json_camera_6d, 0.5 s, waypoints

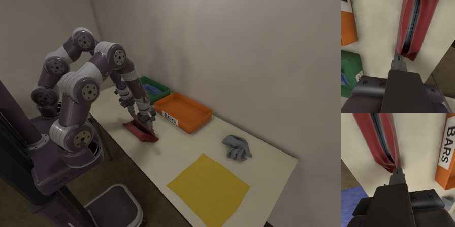R -124 76 975, 11 72 68, 72 -54 45, 2. L -256 -14 1074, 12 72 69, -71 54 -45, 2. Base. Camera 760, -3 -78 -62
{"right": {"position": [-0.124, 0.076, 0.975], "rotation": [-0.688, -0.438, 0.578, 0.716, -0.537, 0.446], "gripper": 0.002}, "left": {"position": [-0.256, -0.014, 1.074], "rotation": [0.691, 0.437, -0.576, -0.714, 0.540, -0.446], "gripper": 0.002}, "base": [0.000, 0.000, 0.000]}

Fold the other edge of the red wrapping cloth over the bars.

{"right": {"position": [-0.159, 0.110, 0.960], "rotation": [-0.690, -0.438, 0.577, 0.698, -0.613, 0.370], "gripper": 0.000}, "left": {"position": [-0.293, 0.027, 1.059], "rotation": [0.688, 0.439, -0.577, -0.700, 0.612, -0.368], "gripper": 0.000}, "base": [0.000, 0.000, 0.000]}
